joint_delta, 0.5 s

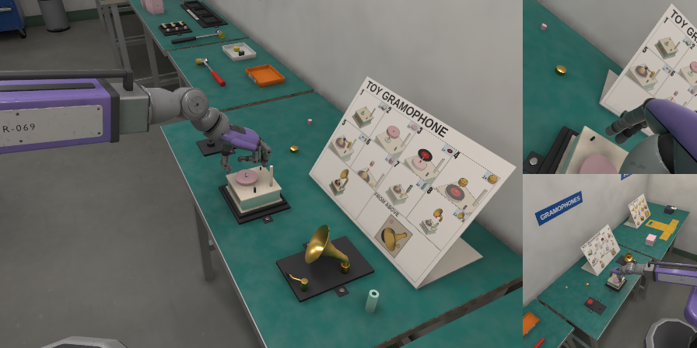R joints -10 76 40 -20 -40 31, 671 83 95, 5 -2 -100, 98 -17 5, 74, tips 15 3 121, 24 92 122, 6 93 123, -9 31 79, -18 32 70. Torso joints 712. Base. Camera 375 -658 692, 33 71 -62, 91 -42 -1

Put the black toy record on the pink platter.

R399441508179721864501t500499500i500500500m500500500r500500499l500500500 B500500500
